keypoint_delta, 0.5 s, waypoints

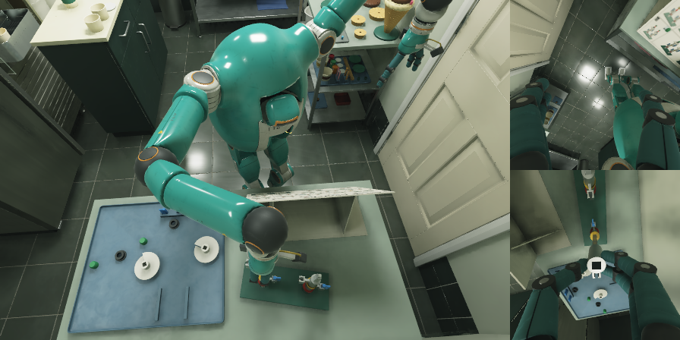R -3 638 130, -3 100 -1, -17 -1 -98, 15, tips 0 -17 145, 12 16 146, -12 15 146. L 435 579 695, 0 100 0, -83 0 -55, 126, tips 0 75 145, 12 -74 147, -12 -74 147. Base. Camera 939, -3 86 51, 100 3 0

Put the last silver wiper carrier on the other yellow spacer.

R500515501498501485503501514t500521490i500483493m500483493 L500500500 B500500500
